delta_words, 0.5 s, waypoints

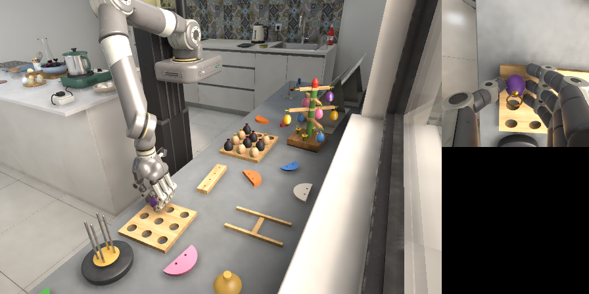R -250 611 762, 0 100 0, 91 0 -41, 33, tips 0 -29 175, 30 26 177, 0 27 178, -30 26 177. Base. Camera 1451, -2 48 88, 100 3 0

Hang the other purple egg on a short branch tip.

R up 45 away 1 close 15t500503499i500500500m500497499r500500500 B500500500
